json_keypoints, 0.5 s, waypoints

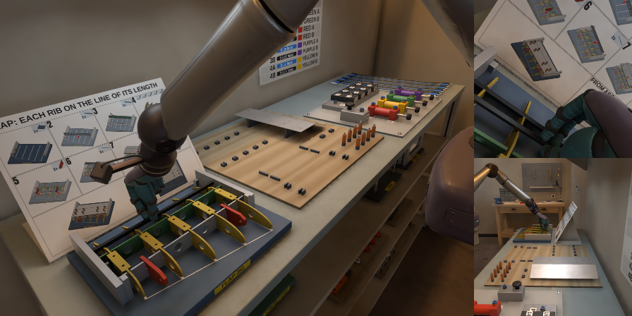R 579 356 63, -4 -5 -100, 100 -1 -4, 1, tips 14 39 124, 23 55 125, 6 55 125, -10 42 56, -22 41 51. Base. Camera 76 590 444, 63 -62 -46, -72 -69 -7
{"arm": {"points": [583.9, 361.5, 182.7, 568.2, 356.1, 63.4, 589.4, 355.8, 62.5], "thumb": [14.2, 38.8, 124.4], "index": [23.1, 54.9, 125.3], "middle": [5.9, 55.3, 125.0], "ring": [-9.8, 42.4, 56.0], "little": [-21.6, 41.3, 51.0]}, "base": [0.0, 0.0, 0.000]}

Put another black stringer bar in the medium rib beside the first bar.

{"arm": {"points": [583.2, 360.9, 176.7, 568.8, 356.1, 57.3, 588.8, 355.8, 56.6], "thumb": [15.9, 50.5, 120.5], "index": [22.1, 49.4, 123.4], "middle": [6.1, 50.6, 123.2], "ring": [-10.0, 41.9, 56.2], "little": [-21.2, 41.3, 51.0]}, "base": [0.0, 0.1, 0.000]}
